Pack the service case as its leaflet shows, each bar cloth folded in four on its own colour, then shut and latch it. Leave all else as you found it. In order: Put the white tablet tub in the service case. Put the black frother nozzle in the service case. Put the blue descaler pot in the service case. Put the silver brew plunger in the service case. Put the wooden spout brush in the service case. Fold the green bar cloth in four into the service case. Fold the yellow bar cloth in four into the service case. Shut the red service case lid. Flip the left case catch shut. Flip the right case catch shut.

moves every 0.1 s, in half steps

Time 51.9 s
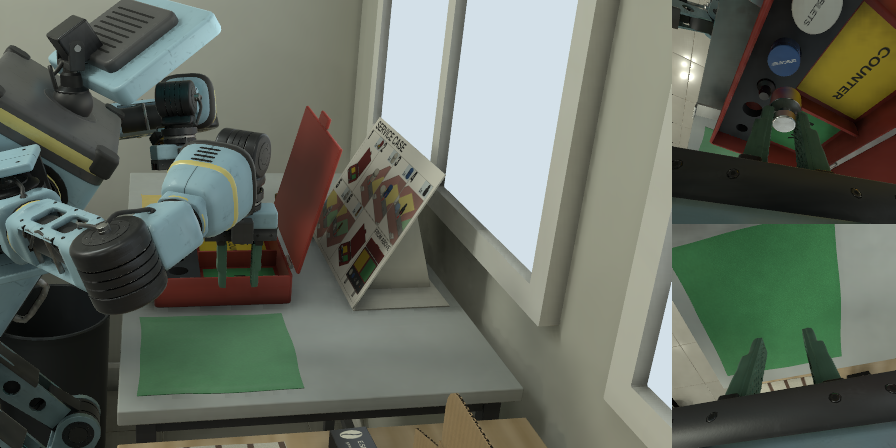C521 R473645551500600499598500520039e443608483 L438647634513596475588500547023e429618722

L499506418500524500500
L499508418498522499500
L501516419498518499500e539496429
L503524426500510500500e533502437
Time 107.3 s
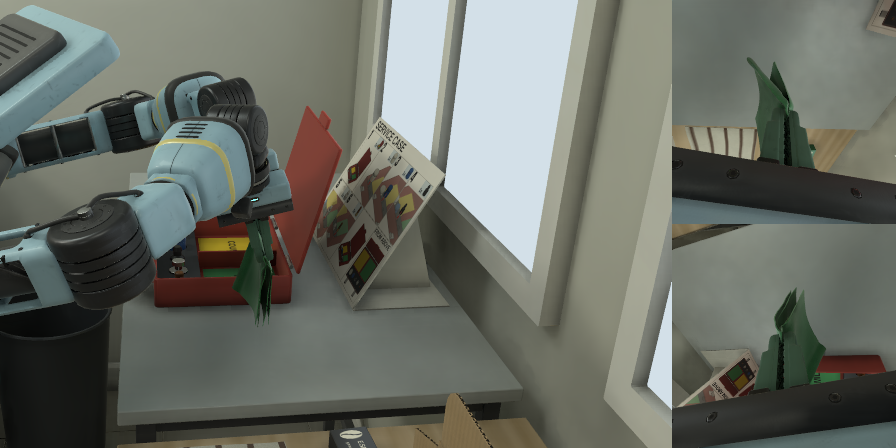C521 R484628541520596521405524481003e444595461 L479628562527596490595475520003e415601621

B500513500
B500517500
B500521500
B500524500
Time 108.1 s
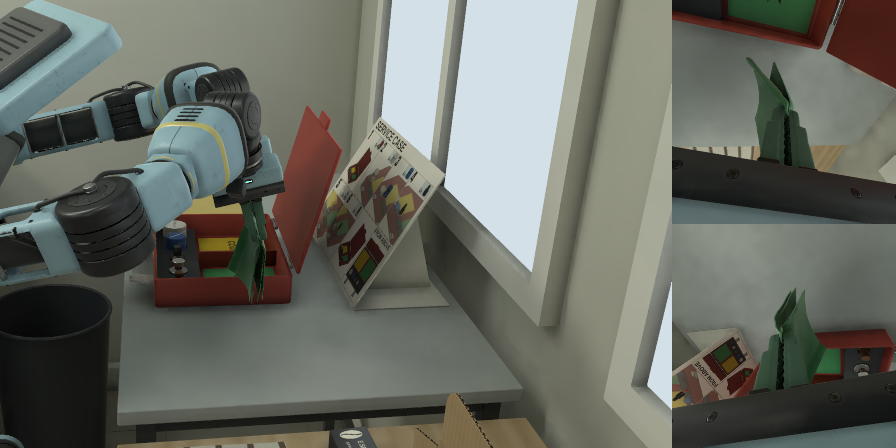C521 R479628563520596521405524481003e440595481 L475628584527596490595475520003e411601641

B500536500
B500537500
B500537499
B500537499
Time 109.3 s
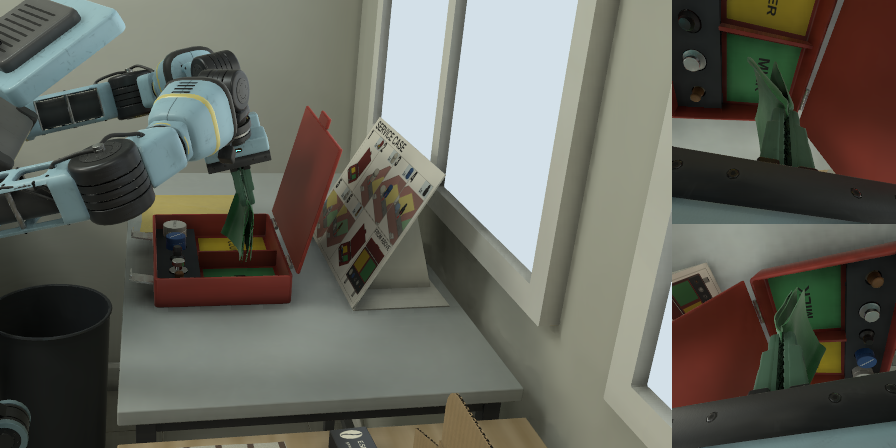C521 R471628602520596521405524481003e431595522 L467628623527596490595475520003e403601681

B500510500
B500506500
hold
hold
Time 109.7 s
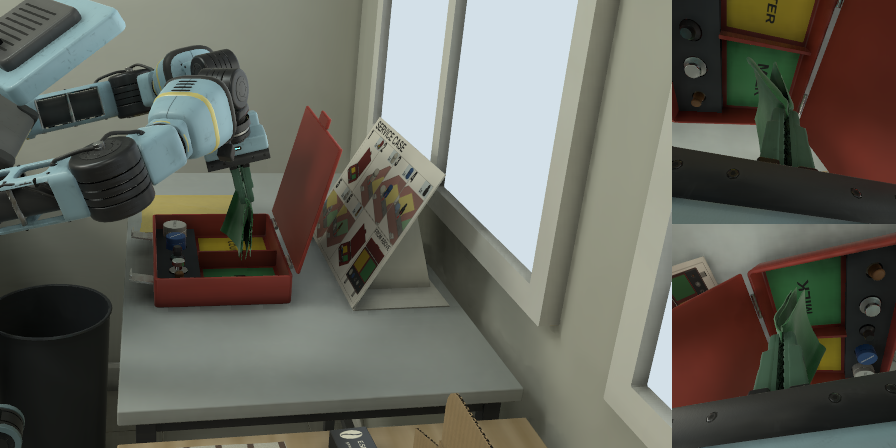C521 R471628605520596521405524481003e431595524 L467628626527596490595475520003e403601684

hold
R506502499500500497500 L506502499500500497500
R512504501501500493500 L513506500501500493500
R519508502503500490500 L520510500503500490500
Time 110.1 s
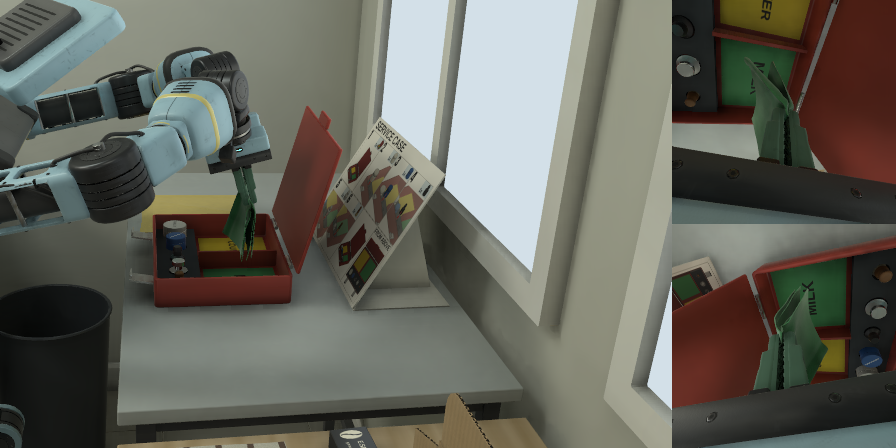C521 R472629605523595521406527481003e431595524 L468629625530595490594472520003e403601684

R523510500503500487500 L524510499503500487500
R526514500504500485500 L527514498504500485500
R527518501504500482500 L527516498504500482500
R526520503504500482500 L526518500504500482500
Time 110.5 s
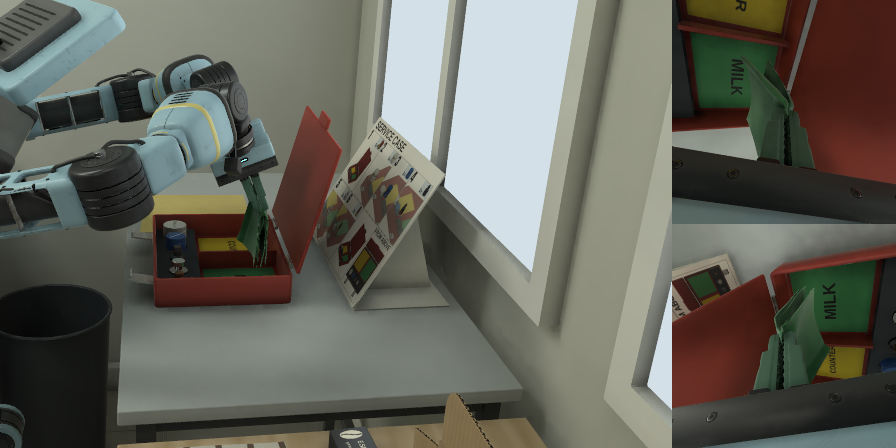C521 R478632605534591523410538481003e431597522 L474632625541591493590461520003e403603684

R523518503504498482500 L523518503504500482500
R519520505505498481500 L519522502505500481500
R518524504505500481500 L517524501505500481500
R513526503504500482500 L516526502504500482500
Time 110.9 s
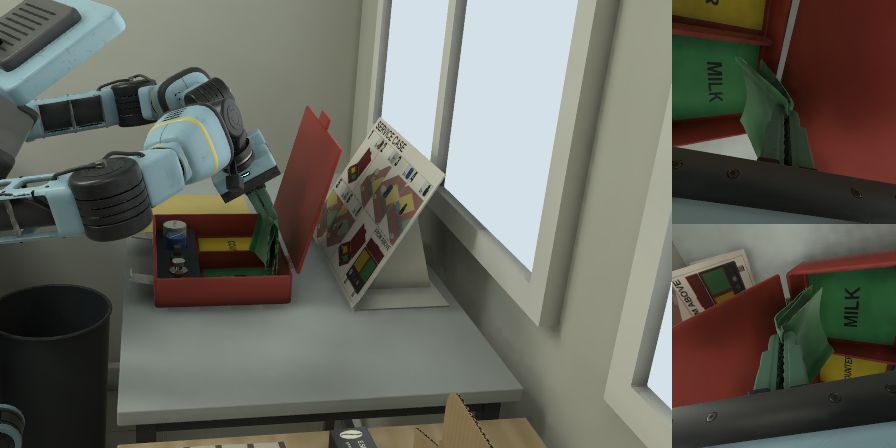C521 R482637606546585526416551482003e431600519 L478637625553585496584449518003e403606686

R513526503504500482500 L513526503504500482500
R513526503505500481500 L512526504504500482500
R513528503505500481500 L510524503502500481500
R510524503504500485500 L509524502502500484500e496510512
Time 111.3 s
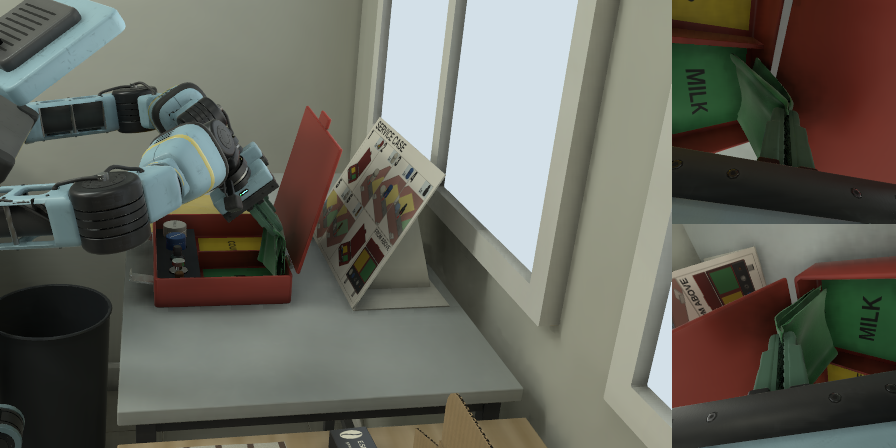C521 R485643606556577529423562483003e432604517 L481643626563577498576438517003e402610689

R507520501503500487500 L506522502503500487500
R506514499503500490500 L504514501503500490500
R503510500502500494500 L503510500502500494500
hold
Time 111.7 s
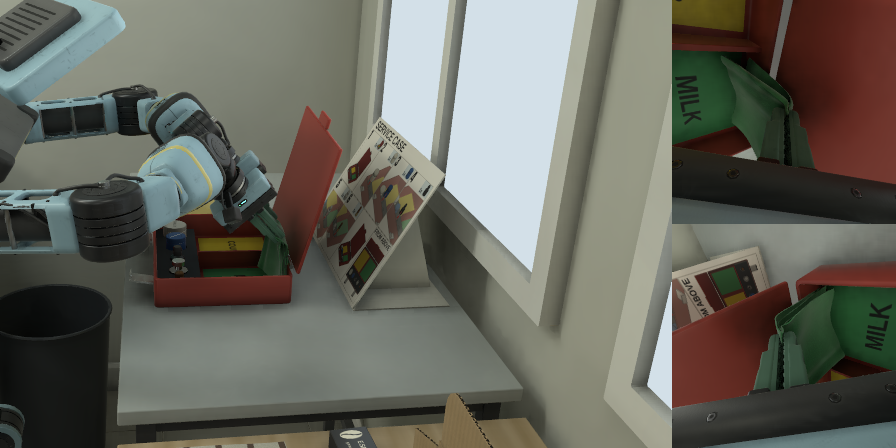C521 R486646606561574530427567485003e432607515 L482645626568573499572433516003e402612691

L500502500
hold
hold
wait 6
R504504501 L504504501
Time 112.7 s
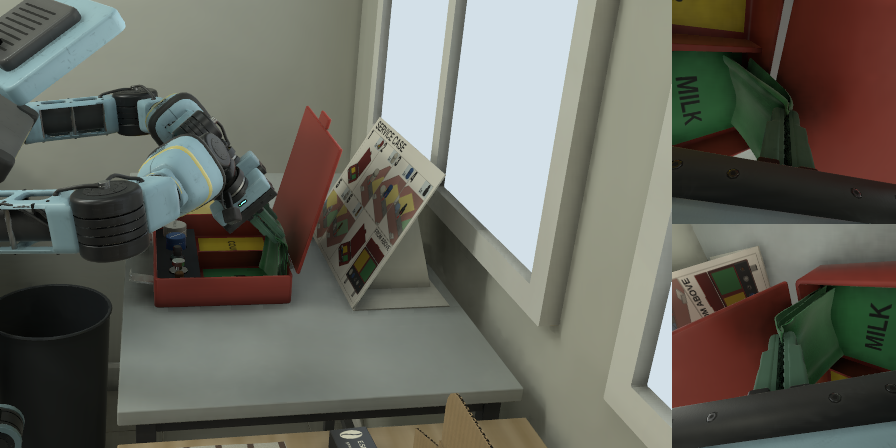C521 R486646606561573530427567485003e432607515 L482645626568573499573433516003e402612691

R510506500 L510506500
R512510501 L510510500
R510510500 L507510501
R498508499 L498508499
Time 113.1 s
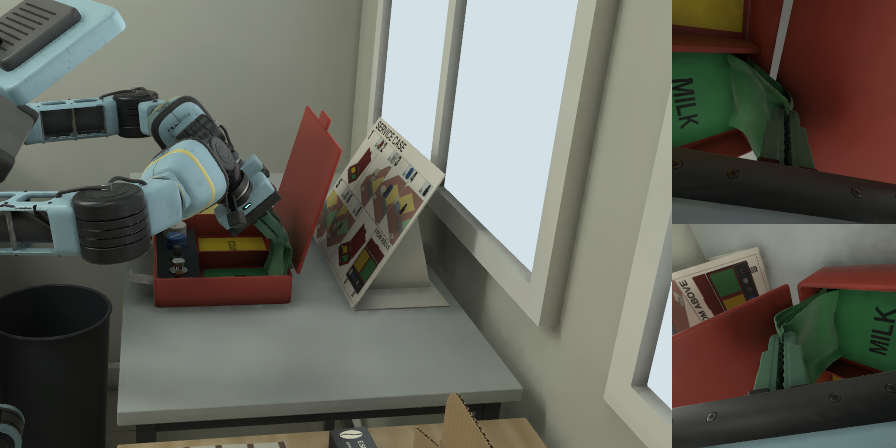C521 R488647607561574530427567484003e432608516 L483647626568574499573433516003e402613690

R487504494e499492492 L485504496
R478504493 L477504494
R474502495 L474504495
R474506495499502502500 L475506496
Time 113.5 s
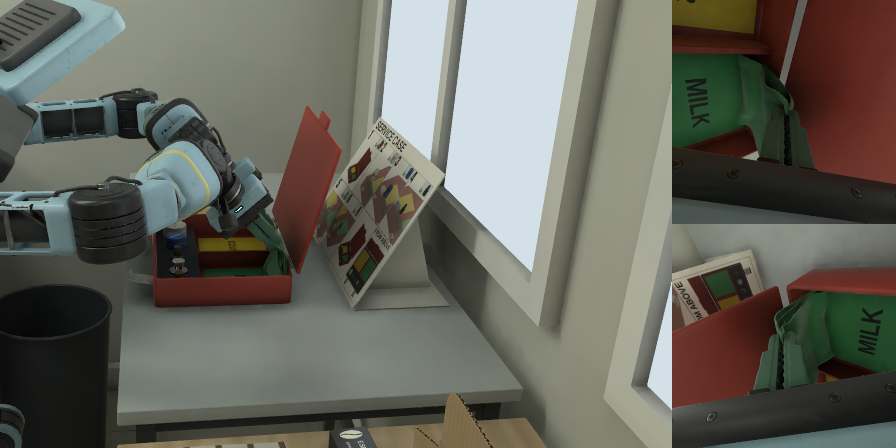C521 R484649605561573530427567485003e432607514 L479648625568573499572433516003e402614691

R477508494 L477506497499500502500
R477510494499500502500 L478508495499500504500
R477510494499500504500 L478508495
R478512495 L478510495500500503500
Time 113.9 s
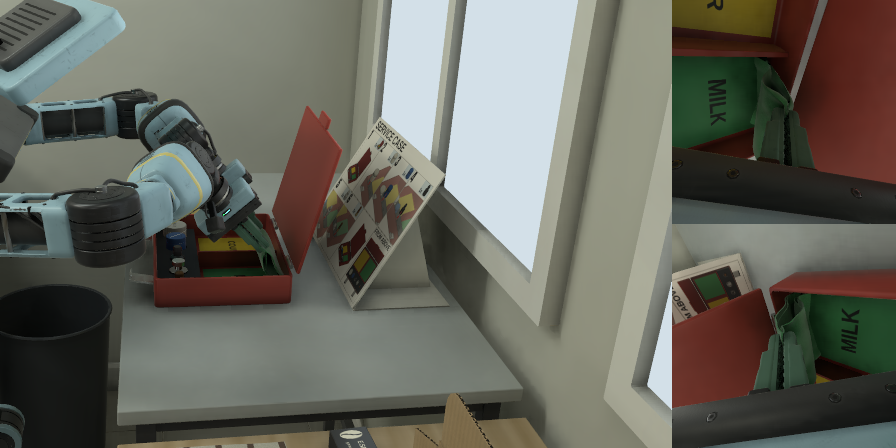C521 R478650604560575529426565484003e431608512 L474650624567575498574434517003e401614693

R478512498500500503500 L478512498500502503500
R480514497499500504500 L480514497499500504500
R478514495498500506500 L480514497498500506500
R481516495498500506500 L481516495499500507500
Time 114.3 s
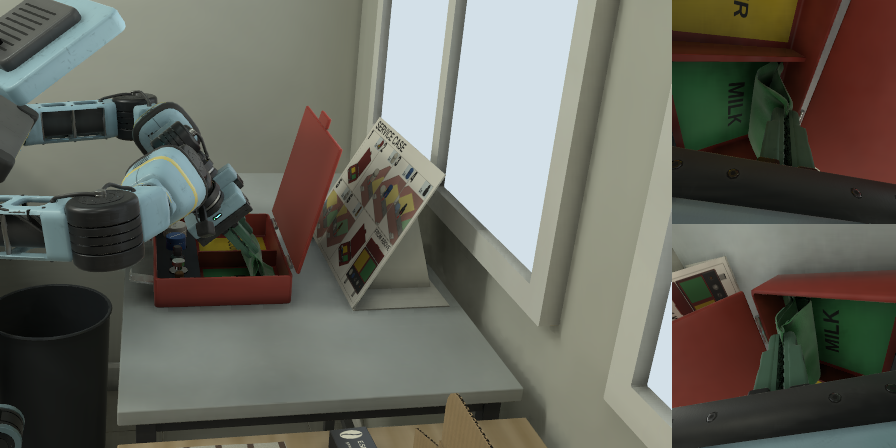C521 R474653603557577529424563484003e431609511 L470653624564577498576437517003e401616694

R482518496499500507500 L481518495499500507500e500500500
R482518496499500507500 L481518495498500506500
R481518495498500506500e500500497 L482516496498500506500
R482520496498500509500e500500500 L482518496498500509500
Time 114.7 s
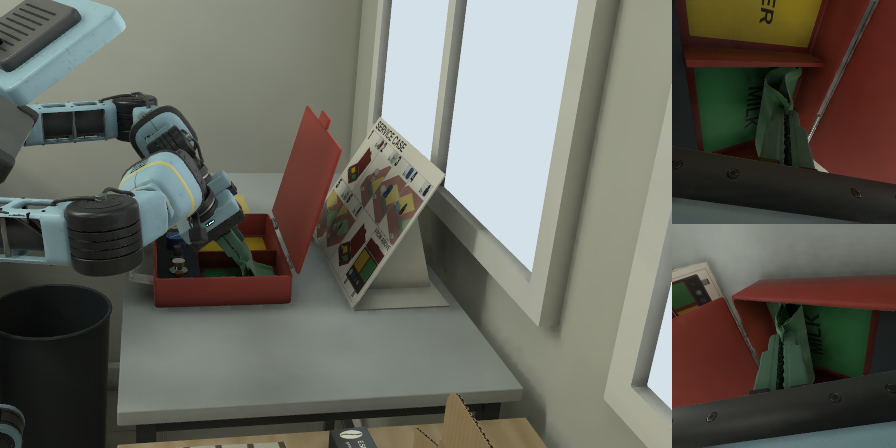C521 R470657603554580528421559484003e431610511 L466656623561579497579441518003e401617694

R484520495497500510500e500502500 L482520496499500512500
R484518495499500512500 L484520495499500512500
R484522498497500513500 L484522495497500513500
R484522498497500513500 L482522496497500513500
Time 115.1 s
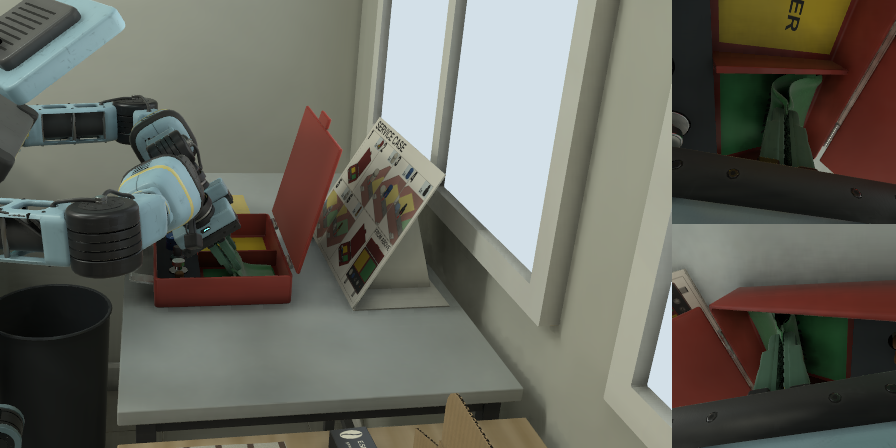C521 R466662602546585526416551483003e431611511 L462661622553585496584449519003e401618694

R484520498497500513500 L482520496496500512500
R485522496497500513500 L482522496497500513500
R485522496497500513500 L484522498497500513500
R485522496496500515500 L485522496497500513500
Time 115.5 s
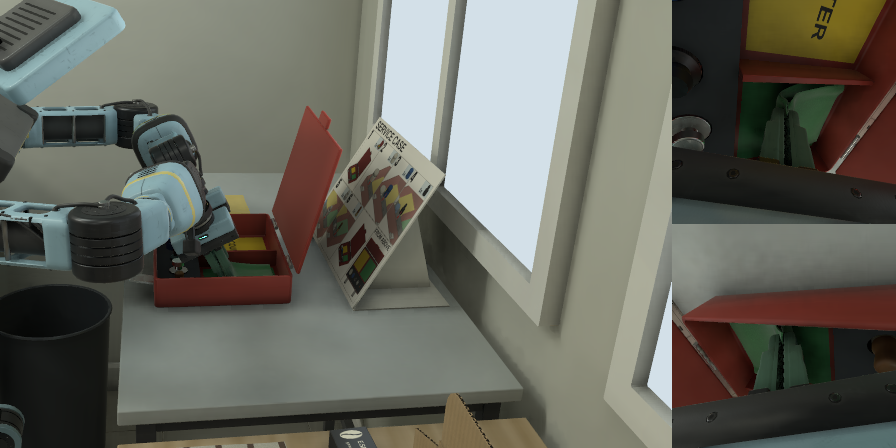C521 R463666601538589525411542482003e432613511 L458666621545589494588457520003e401621694

R484520498496500515500 L485522496496500515500
R485518496497500513500 L487518497497500513500
R488514496499500512500 L490516497499502512500
R491510498498500509500 L492512497498502509500
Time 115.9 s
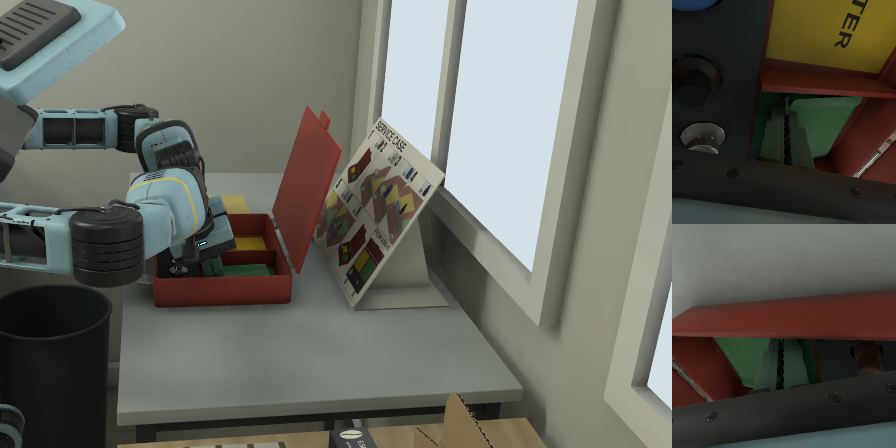C521 R460670600529593523408533481003e432615511 L455670621536593492592466520003e401623693

R494506501498500506500 L496508499498500506500
hold
L497500500
hold
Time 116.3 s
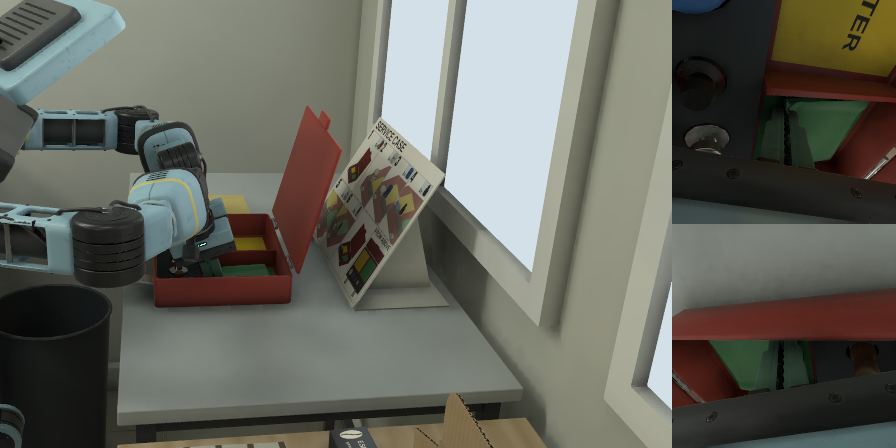C521 R459671600526594522407531480003e432615512 L455671620533594491593469520003e401623693

hold
R498500499500500500515 L500500500500500500514
R498498499500500500511 L500500500500500500511
L501498498
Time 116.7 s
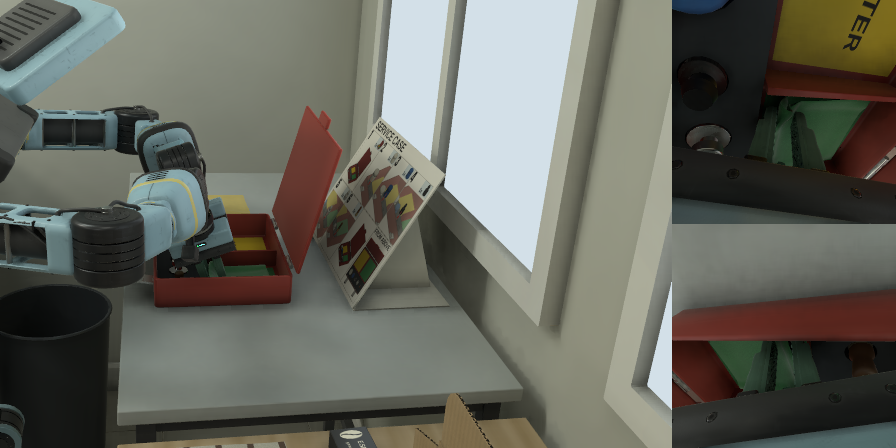C521 R459671600526594522407531480014e432615512 L455671620534594491593469520015e401623693

L501498498500500500497
L500498500500500500493
R500498500 L500498500500500500503
R497494500 L497494500
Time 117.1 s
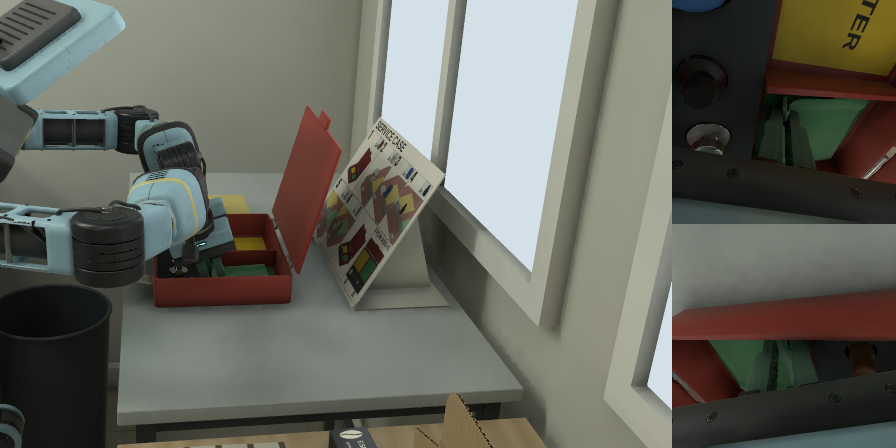C521 R459671600526594522407531480014e432615512 L455670620534594491593469520006e401623693

R496490499500500500506 L496490499500500500511
R494486498 L494484501
R491482495500500500504e498486496 L492480501
R492478494e498480493 L490476503e498482506
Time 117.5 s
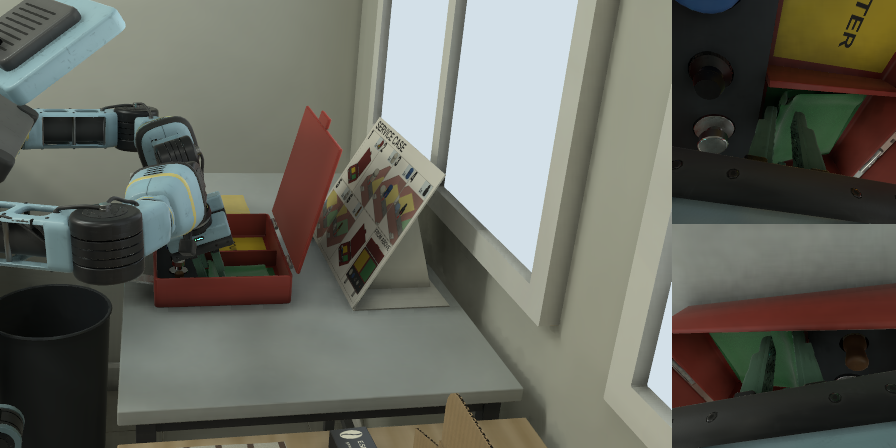C521 R457668600526594522407531480020e432613511 L453667620534594491593469520017e401622694

R492476494499500502500 L490474503500500503504
R492474494499500504500 L492472501499500504500
R494474495499500504504 L492474501499500504503
R495472496499500504500 L492474504499500504500
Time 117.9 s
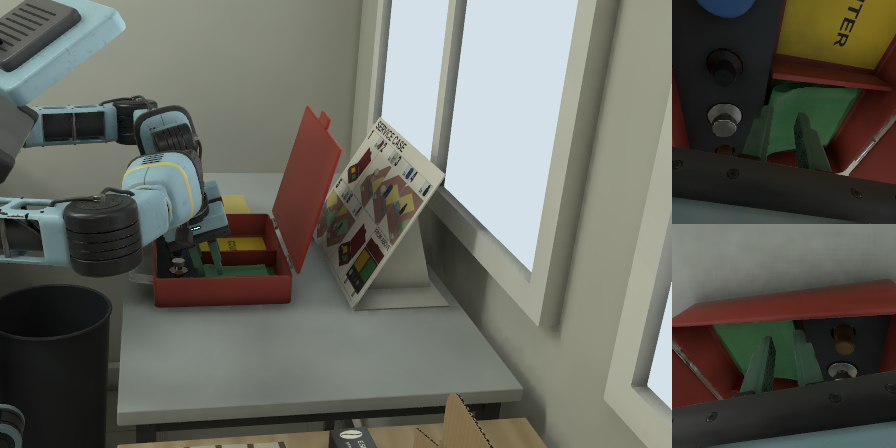C521 R456662598524595521406529480023e431610510 L451661621532594491593471520024e401618694

R495472496499500504503 L492472504
R495472493 L493474505500500503500
R496474492500500503500 L493476505499500504500
R498484496 L496484502
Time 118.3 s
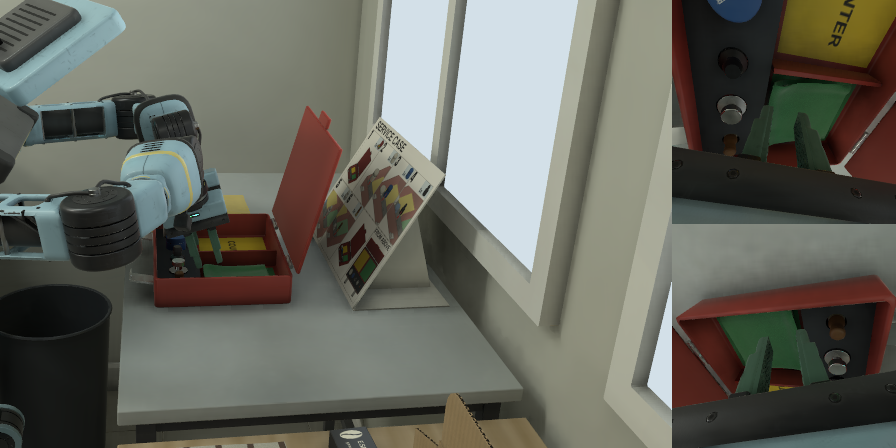C521 R455656597522595521406526480026e430607509 L450656622529595490594474521024e400615695

R501496498499500502500 L499494502500500500505
R500500500 L500500500500500500500
R500500500
L500502500500500500497
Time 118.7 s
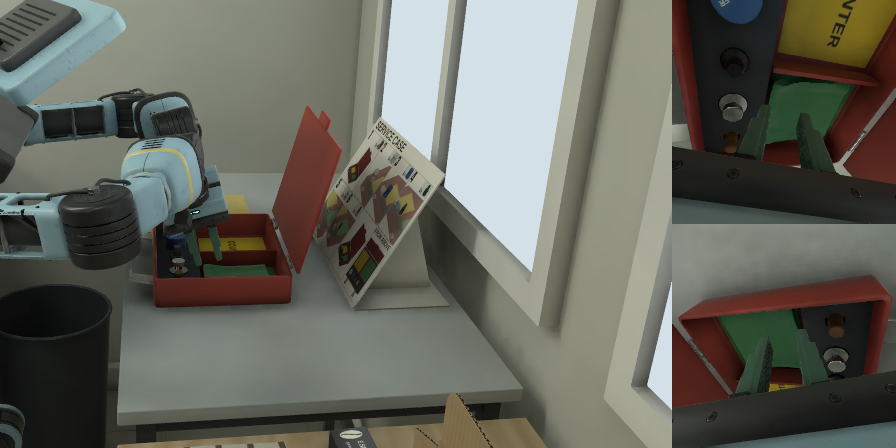C521 R455655597521595521405526480026e430607509 L450655622529595490594474521029e400615695

hold
L500500500
L500500500500500500507
hold
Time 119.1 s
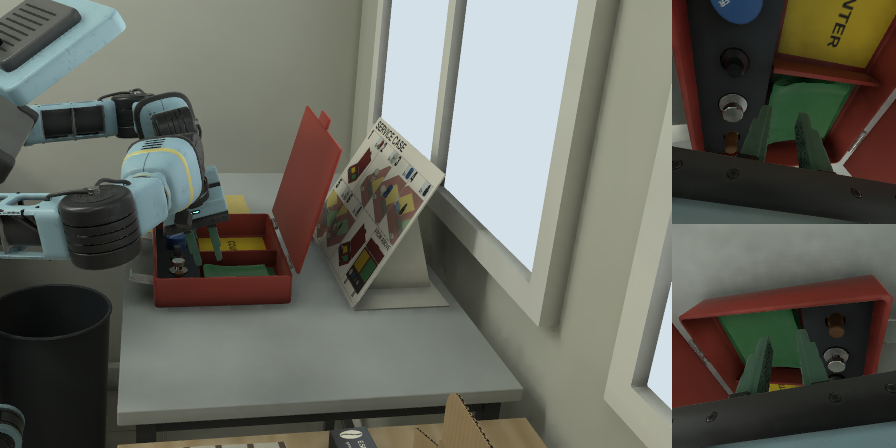C521 R455655597522595521405526480026e430607509 L449655622529595490594474521026e400615695

L500500500
R500498497500494500500 L502498501
R498496496497488500504 L502496504502502501500
R496496492494482501500 L502494507502504504500
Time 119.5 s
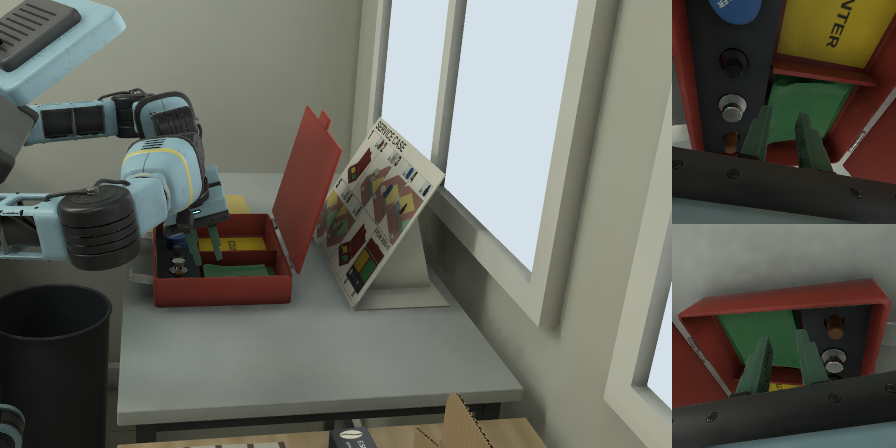C521 R455655596521596521406525476027e430607509 L450655622528595490594474520026e400615695

R493494492493476502500 L503492510502504504505
R493490492493472502500 L501492511502504504500
R493490492492468501500 L501492511502504504500
R493490492492466501500 L500490513502504504500
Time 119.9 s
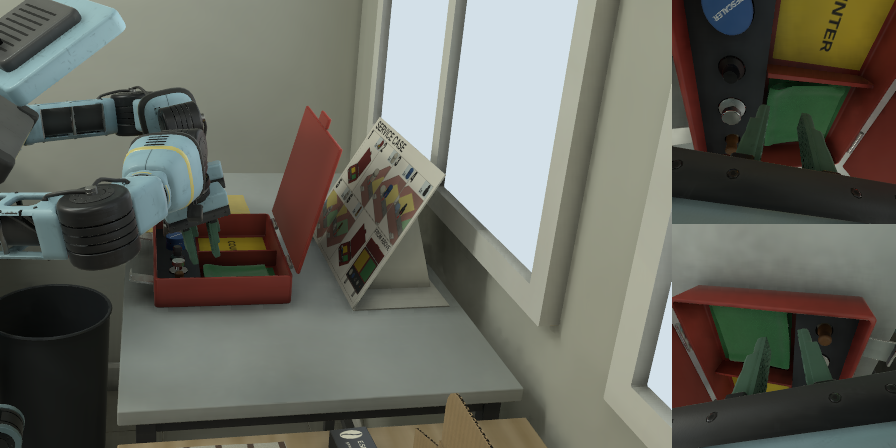C521 R453653595515597519413523456030e430606508 L450653624525596491596477517031e400614695

R492492494492468501500 L500490513502504504500
R491492493490468503500e499488504 L502492514502506504500
R491492493490466503504 L502492514503506505500
R492492494492468501500 L500492516503504505500
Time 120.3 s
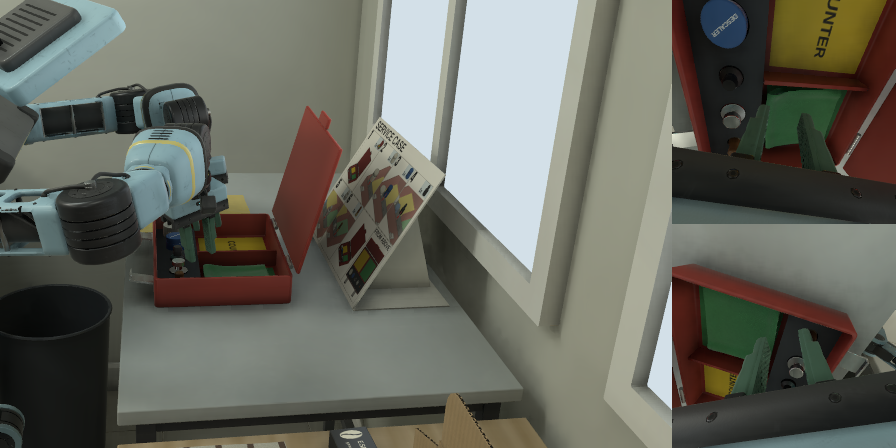C521 R451651593509598516427518434034e430604509 L450651627521597491597480512031e399613696

R492494497492468501500 L500492516502504504504
R491494498492468501500 L500494516501504506500
R491492498490468503500 L500494516501504506500
R490492497490468503500 L498494516502506504500
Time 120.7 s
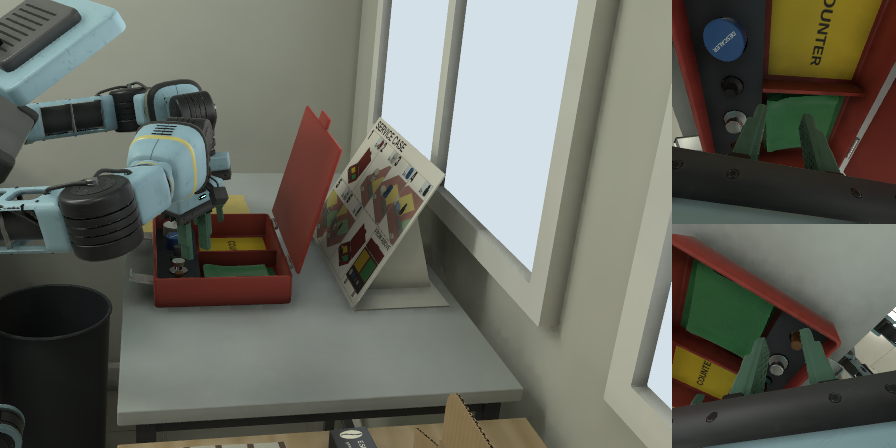C521 R450650592505599511445512417034e430604511 L450650631517598492598484509035e399612697

R490494497493466502500 L498494516502506504500
R491494498493466502500 L498494516503504505500e495490506
R491496498492468501504 L498494516503504505500e495490506
R491494498492468501500 L498494516502504504500e496492505
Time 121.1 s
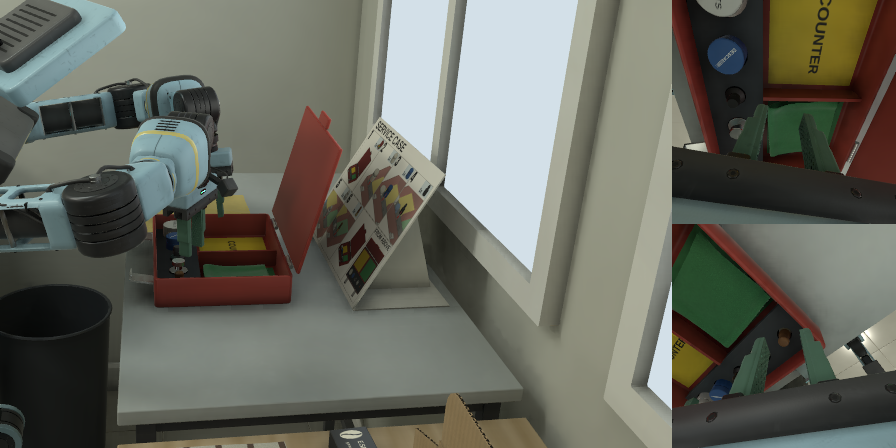C521 R447649592501600506468506406038e431603513 L450648634513599493599487505035e398611698

R491494498492468501500 L498494516502506504504
R491496498492468501500 L498496516502506504500
R490498500493468502500 L498498516502504504500
R490496500497466500500 L498496519503504502500
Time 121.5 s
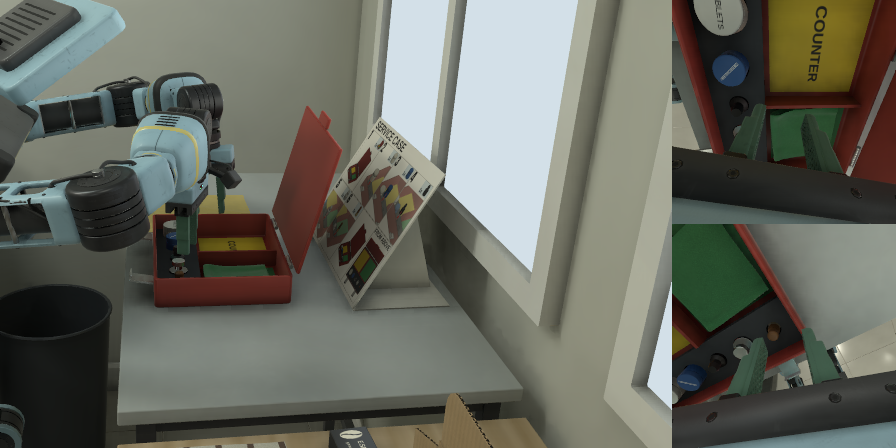C521 R446648591500600501489501401038e431602516 L449647637511599494599489501039e397610700

R490496503500466500500 L496496518503504502500
R489496504500466500500 L495496516502506501500
R488498506500466500500 L495496516500506503500
R487498507500466500500 L494496518502504504500
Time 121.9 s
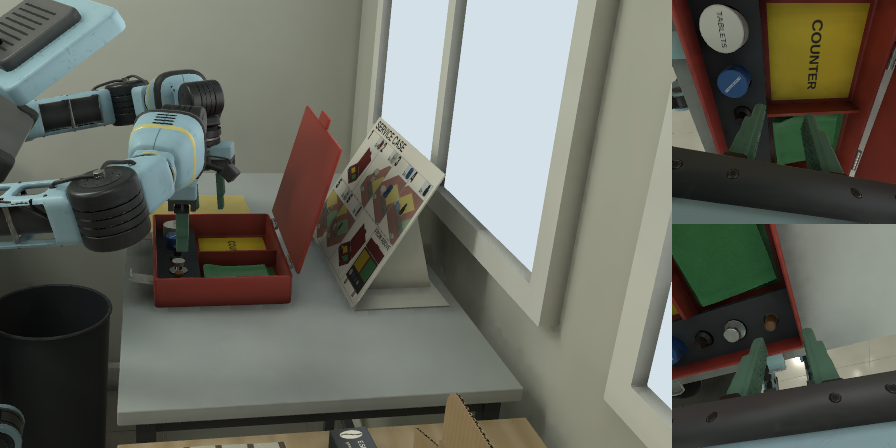C521 R443647592500600500518500402038e432603517 L448646642508600495600491497039e396610702

R488496509500466500500 L495496519503504502500
R489494511500468500500 L495496519502506501500
R489496514500468500504 L492498519500506503500
R488498516500466500500 L492498519500504503500
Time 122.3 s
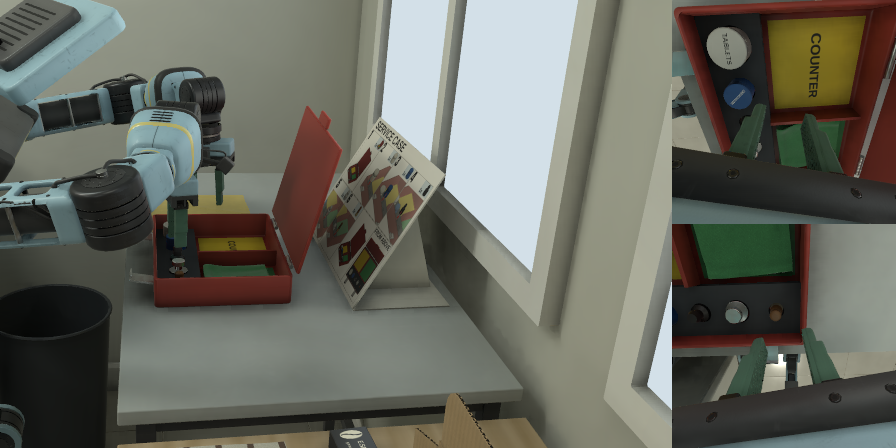C521 R440646594500600500542500409042e432603519 L447646646506600496600493493039e394610704

R486498517500466500500e502496514 L494498521502504501504
R485498519500466500500e500490516 L494498521503504502500
R484496520500466500500e502498520 L491498521503504502500
R484496520500466500500e503502522 L490498523500506503500
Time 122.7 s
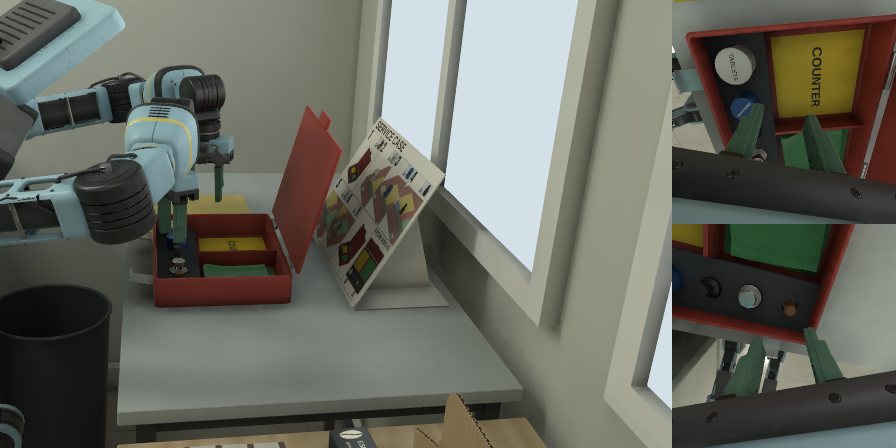C521 R438646598500600500562500421042e432602522 L446645650505600497599495490043e392610706

R484496523500466500500 L490496523500506503500
R484498523500466500500 L488496521502504501500
R486496524500468500500 L490496520502504501500
R486498524500468500500 L490498520502506504500
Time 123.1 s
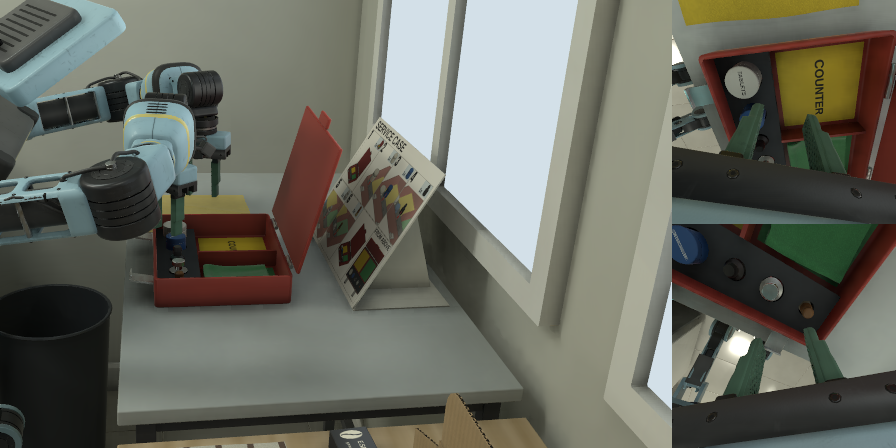C521 R434645603500600500580500440042e433602528 L443644654504600498599496487043e390610709

R485500526500466500504 L488498521e486490514
R485500529500466500500 L489498524502504501500e486490514
R484498530500466500500 L489498524502506501500e485488516
R487500526500470500497 L488500521e486488512
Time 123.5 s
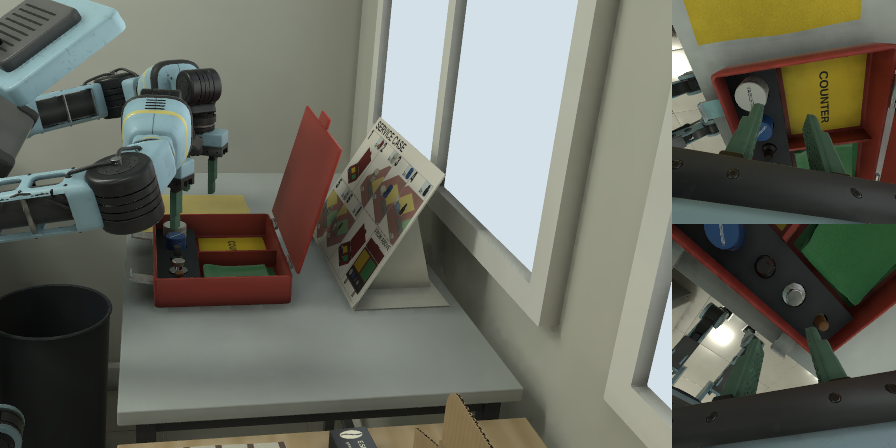C521 R431645610500600499594500465046e433603534 L441644660501600499598499482043e387608713

R491500521500476500500 L492498517502504501504e487486510
R493500515500482500500 L493500512e491494508
R494498511500488500500 L495500509502502501497e493494505
R498498506 Le499500502
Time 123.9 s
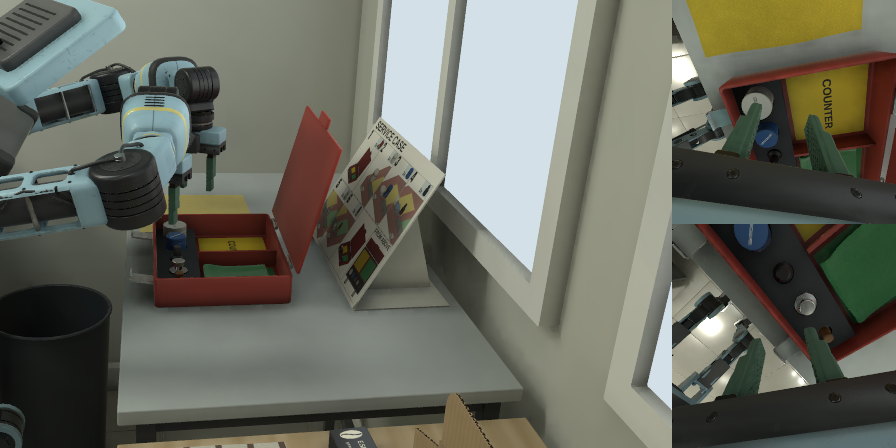C521 R429644613500600499598500479043e433603538 L439644663501600500598499480046e385606715

hold
hold
hold
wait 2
B502502504
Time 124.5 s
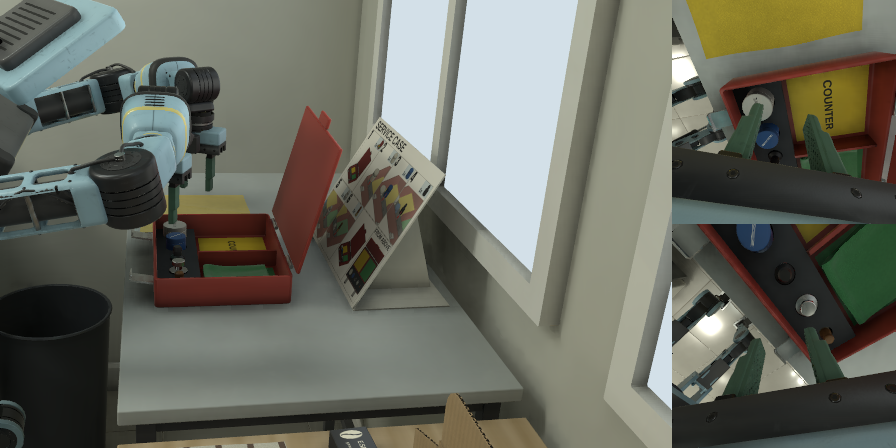C521 R429644613500600499598500479043e433603538 L439644663500600500598500480044e385607715

B509505516
L500500503 B519510532
B529516547
B535521559
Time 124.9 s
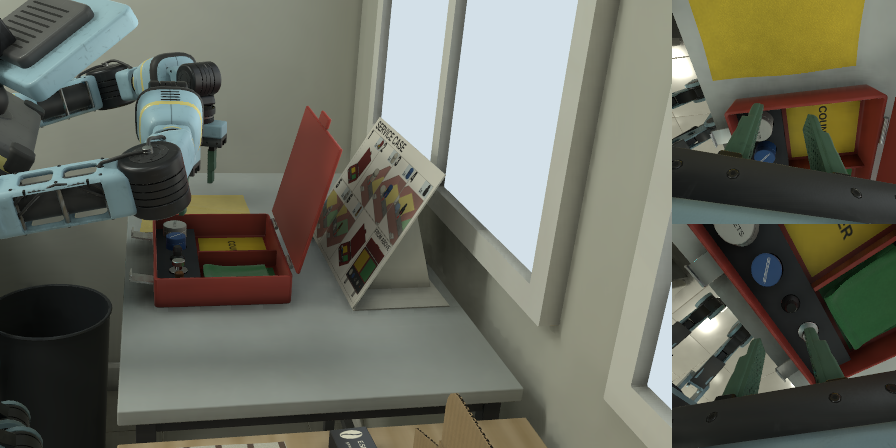C521 R433644628500600500599500488043e443603553 L438644678501600500599500488044e380607725

B539523566
B540524568
B538523565
B534520558
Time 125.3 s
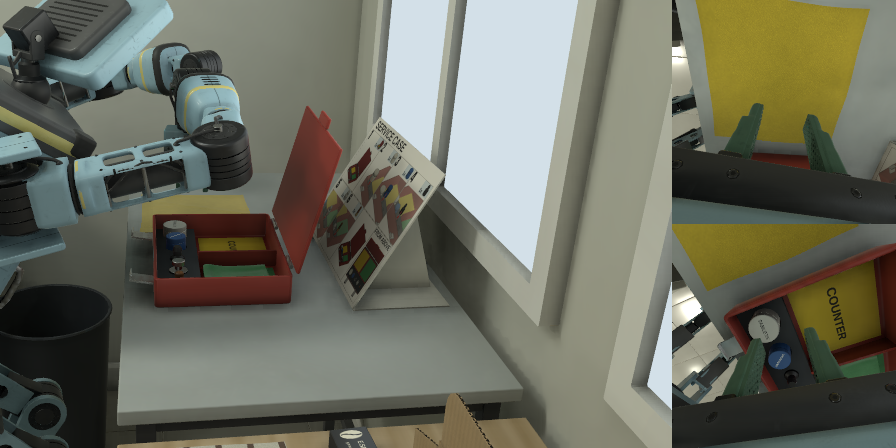C521 R437644664500600499600500508043e462603593 L433644715500600500600500509044e366607749

B527516548
B519511533
L499498494500500500500 B509505516
hold
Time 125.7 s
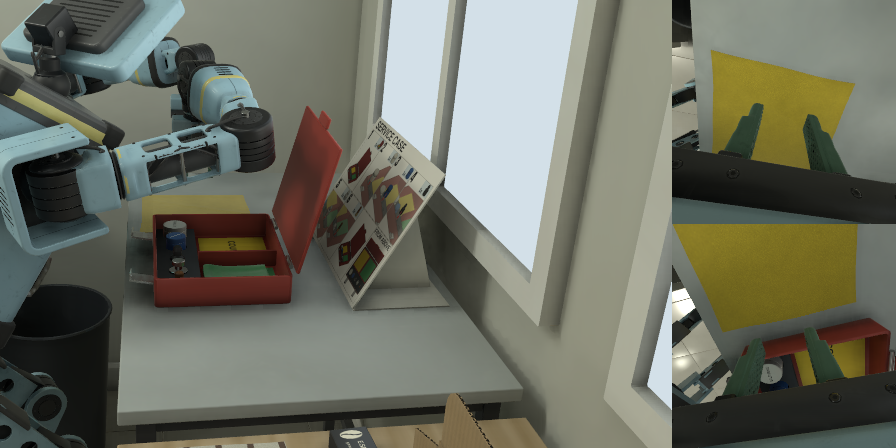C521 R436644684500600499598500518043e469602615 L427644733500600500598500519044e356607760

hold
L499498498
hold
hold
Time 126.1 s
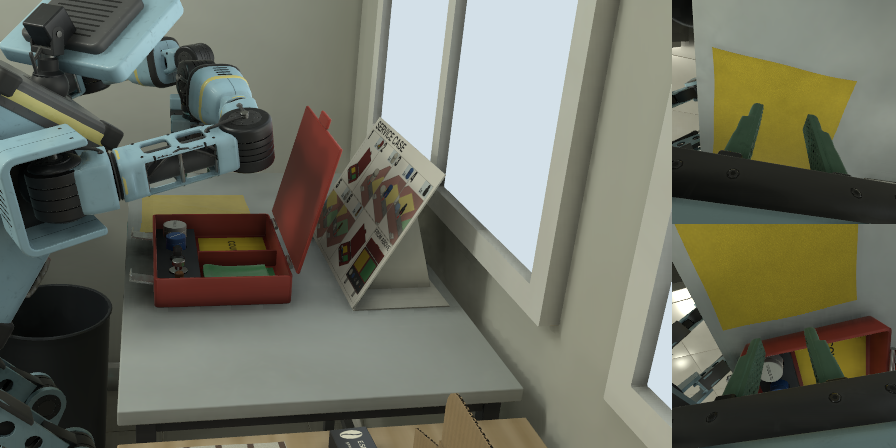C521 R436644683500600499598500518043e469602614 L427644732500600500598500519044e357607759

hold
hold
R498508501 L500508500
R499518503 L499520503
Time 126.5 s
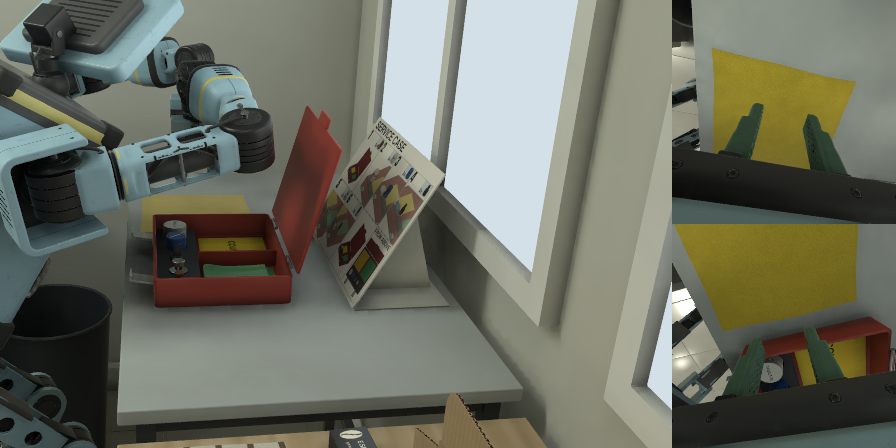C521 R436645683500600500598500518043e469603615 L427644732500600500598500519044e357607759

R499530503 L500532504
R500538504 L497538504
R500546504 L497544504
R498550505 L497548506
